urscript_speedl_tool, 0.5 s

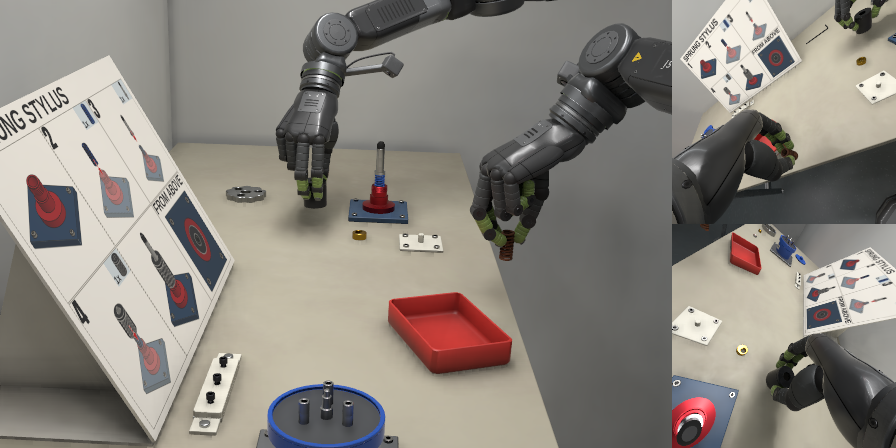R -19 367 1220, 0 100 -1, -27 -1 -96, 26, tips 15 25 124, 24 65 125, 6 67 126, -10 42 57, -22 41 51. L 208 336 954, 0 100 0, 99 0 11, 8, tips 15 -34 124, 24 -56 125, 6 -58 125, -10 -43 56, -22 -42 51. Base. Camera 427, 1 33 94, 100 -3 0

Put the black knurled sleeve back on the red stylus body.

speedl(in_tool([0.002, -0.002, -0.107, 0.00, 0.00, -0.13]), a=5) # right
rq_move(225) # right
set_thumb([0.000, 0.002, -0.002]) # right
set_index([0.000, 0.000, 0.000]) # right
set_middle([0.000, -0.002, -0.002]) # right
set_ring([0.000, 0.000, 0.000]) # right
set_little([0.000, 0.000, 0.000]) # right
speedl(in_tool([0.000, 0.000, 0.000, 0.00, 0.00, 0.00]), a=5) # left
rq_move(255) # left
set_thumb([0.000, 0.000, 0.000]) # left
set_index([0.000, 0.000, 0.000]) # left
set_middle([0.000, 0.000, 0.000]) # left
set_ring([0.000, 0.000, 0.000]) # left
set_little([0.000, 0.000, 0.000]) # left
set_base([0.000, 0.000, 0.000])
